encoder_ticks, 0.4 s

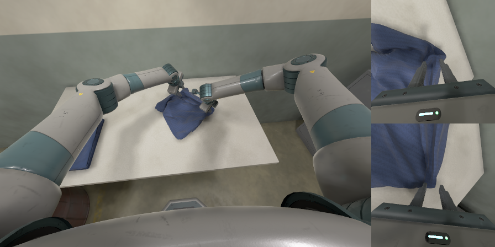R joints 82 26 -118 91 -129 71 -143, 704 -228 887, 39 -30 -87, 60 -63 49, 42. L joints 74 6 -95 54 65 -48 -60, 835 -40 919, 45 -23 -86, 77 -40 50, 44. Torso joints 846. Base. Head -5 55. Camera 130 -7 1560, 57 -5 -82, -9 -100 0
2984,2348,707,3080,578,2850,422,42,2884,2111,971,2658,2788,1504,1366,44,846,0,0,2048,1990,2674

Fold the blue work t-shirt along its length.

3018,2392,750,3106,695,2858,398,46,2925,2135,959,2785,2785,1356,1632,48,845,0,0,2048,1989,2673
